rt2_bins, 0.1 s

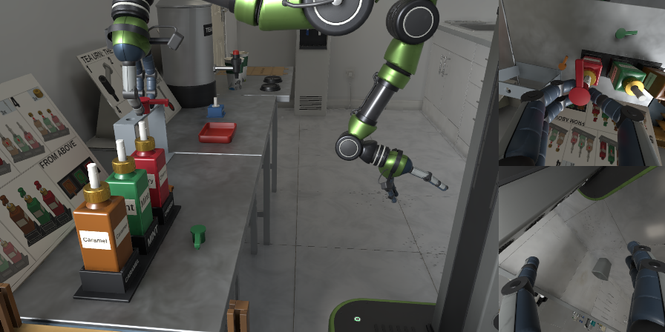R 18 -206 674, -65 -15 -74, 69 -52 -50, 126, tips 0 -75 146, 12 74 147, -12 74 147. L 636 172 1020, 4 -15 -99, -6 99 -15, 13, tips 0 16 144, 12 -15 146, -12 -13 146. Base. Camera 348 871 1217, 12 -91 -41, -99 -12 -2

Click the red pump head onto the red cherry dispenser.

0 128 128 128 128 128 128 0 128 128 128 128 128 128 128 128 128 128 128 128 128 128 128 255 128 128 128 128 128 128 128 128 128 128 128 128
